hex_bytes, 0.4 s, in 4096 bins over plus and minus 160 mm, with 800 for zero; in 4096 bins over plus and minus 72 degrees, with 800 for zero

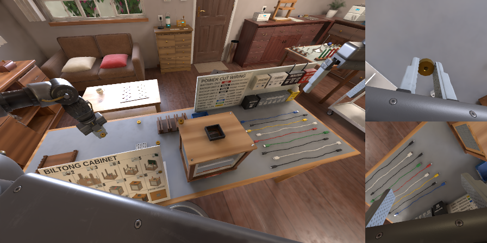R 449 223 309, 0 100 0, -98 0 21, 110. L -444 560 377, -1 100 1, 62 -1 79, 24. Base. Head 12 50. Camera 1455, 0 77 64, 100 0 0

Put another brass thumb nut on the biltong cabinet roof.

8008008008008008000003A5A095BD7FD80270AE18800800800800800
